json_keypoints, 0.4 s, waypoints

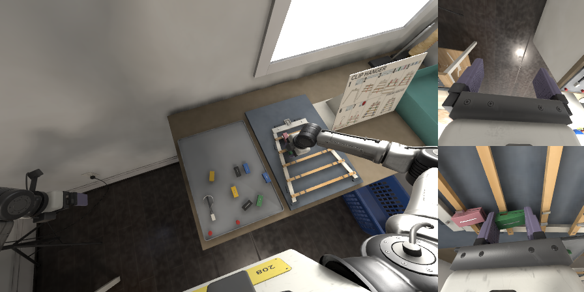R 363 -439 47, 0 0 -100, -100 -2 0, 47. L 386 471 211, 0 0 -100, 0 -100 0, 94. Base. Head -18 69. Camera 213 -17 800, 35 -11 -93, -31 -95 0
{"right": {"points": [362.5, -439.9, 166.8, 396.6, -438.8, 46.9, 329.4, -439.9, 46.6]}, "left": {"points": [386.1, 471.4, 330.9, 386.1, 414.4, 210.9, 386.0, 528.4, 210.9]}, "base": [0.0, 0.0, 0.000], "head": [-0.314, 1.198]}

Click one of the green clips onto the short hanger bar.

{"right": {"points": [362.2, -439.6, 152.4, 390.0, -438.7, 32.6, 335.5, -439.7, 32.3]}, "base": [0.0, -0.1, 0.000]}
